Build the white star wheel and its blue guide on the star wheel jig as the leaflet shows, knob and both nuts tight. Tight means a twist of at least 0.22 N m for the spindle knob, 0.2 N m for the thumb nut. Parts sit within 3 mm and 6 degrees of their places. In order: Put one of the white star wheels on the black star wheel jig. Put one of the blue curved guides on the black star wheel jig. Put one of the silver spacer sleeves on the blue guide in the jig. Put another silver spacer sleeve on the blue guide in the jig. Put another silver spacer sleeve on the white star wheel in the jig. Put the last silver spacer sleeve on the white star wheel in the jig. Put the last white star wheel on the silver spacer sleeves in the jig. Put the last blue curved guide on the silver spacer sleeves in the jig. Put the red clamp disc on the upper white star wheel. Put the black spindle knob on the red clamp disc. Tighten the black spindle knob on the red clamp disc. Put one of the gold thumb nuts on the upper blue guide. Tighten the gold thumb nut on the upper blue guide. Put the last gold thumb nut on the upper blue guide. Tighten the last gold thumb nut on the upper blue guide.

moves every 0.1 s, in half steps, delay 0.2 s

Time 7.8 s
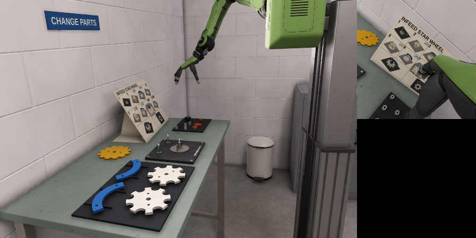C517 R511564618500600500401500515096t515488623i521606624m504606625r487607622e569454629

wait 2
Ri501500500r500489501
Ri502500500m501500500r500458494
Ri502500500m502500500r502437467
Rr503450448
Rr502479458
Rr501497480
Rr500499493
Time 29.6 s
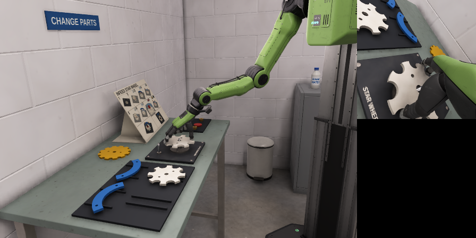C517 R500618543500599513404503474096t521505626i524632609m502614625r490540566e590554569

R500506500
R500508500
R500508500
R500510500
R500510500
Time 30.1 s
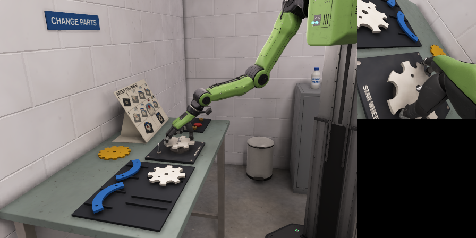C517 R500620543500599513404503474096t521505626i524632609m502614625r490540566e590554569

R500510500
R500510500
R500510500
R500510500500500500500
R500512500
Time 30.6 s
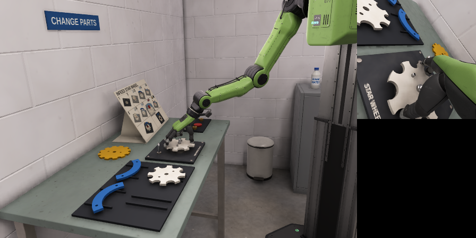C517 R500623543500599513404503474096t521505626i524632609m502614625r490540566e589553568

R500512500
R502510501
R502506501
hold
hold
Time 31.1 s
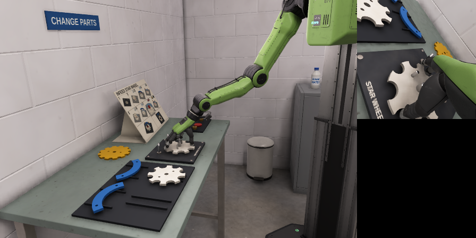C517 R500626543500599512404503473096t521505626i524632609m502614625r490540566e588553567

R500502500
Rt497500500m500500501
Rt495486498m500511496
Rt495485497m500514494
Rt496486497m500514494
R500500500m500501500
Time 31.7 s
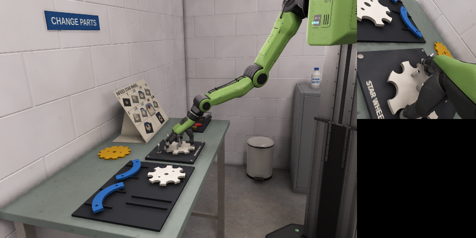C517 R500626543500599512404503473096t519502626i524632609m502617625r490540566e588553567

Rt500500501i501502498m500494503
Rt501509502i501504496
Rt501506502i500501499m500496502
Rt500503501i500498502
Rm501499500
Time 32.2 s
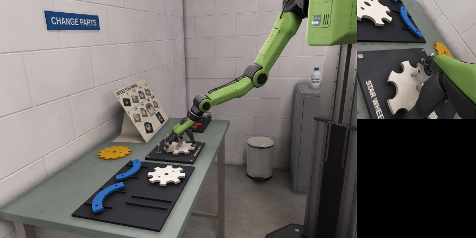C517 R500626543500599512404503473096t516491624i525634607m502623622r490540566e588553567

hold
hold
R500478500500502500500
R500454500
R501434498502502501500
